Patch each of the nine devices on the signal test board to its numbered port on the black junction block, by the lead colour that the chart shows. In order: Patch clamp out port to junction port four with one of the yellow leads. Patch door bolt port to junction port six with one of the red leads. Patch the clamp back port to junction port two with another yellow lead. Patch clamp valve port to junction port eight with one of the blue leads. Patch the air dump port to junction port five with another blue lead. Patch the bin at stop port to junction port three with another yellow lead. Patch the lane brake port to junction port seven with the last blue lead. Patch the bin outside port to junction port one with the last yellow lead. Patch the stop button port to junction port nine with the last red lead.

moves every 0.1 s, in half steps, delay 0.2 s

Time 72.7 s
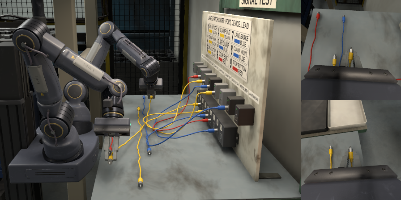C516 R469613490499577436400500501013e404525522 L504613669504577564600500494013e450535681

R527416561498472500500 L509410512500526500500
R536440582500470500500 L510432516502526500500
R543462593500470500500 L512452518502524500500
R546478598500472500500 L515468519500524500500
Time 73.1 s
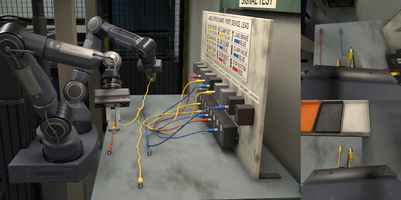C516 R473592498511577437402500483013e392528521 L505591670514577562598500478013e437529682

R546488600500472500500 L515474519500526500500
R545492600500472500500 L513480520500524498500
R545490600502472500500 L513484520500524498500
R546490600502474500500 L513486521500524500500
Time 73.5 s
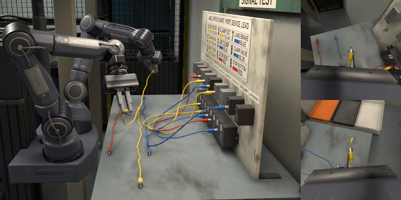C516 R482586518524577440408499462013e399527519 L508583674525577559592500461013e429527682

R546490600500474500500 L513490521500524500500
R547490602500472500500 L515492521500524498500
R545490602501472498500 L515494521500524498500
R545490600501472498500 L514494523500524500500
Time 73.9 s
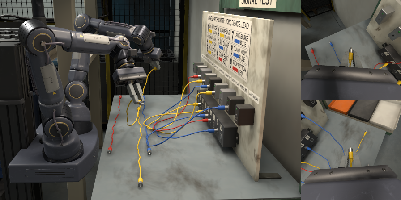C516 R492584540535577446417499444013e413525521 L511580678535577553583500445013e421526682

R545488600500472500500 L514494523500524500500
R545488600500472500500 L515494521500524500500
R545490602500472500500 L515494521500526500500
R545490600501472498500 L513492521500524498500
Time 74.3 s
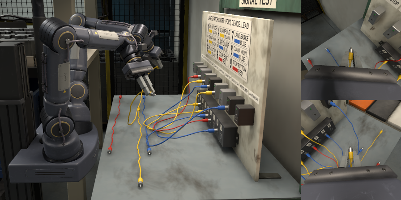C516 R502581562545577455430499428013e428524528 L515579683544577546572500431013e416525682

R544488598501472498500 L513492521500524498500
R544488598500472500500 L515494519500524500500
R547490602500470500500 L515496521500524500500
R546490600501472498500 L515496521500524498500
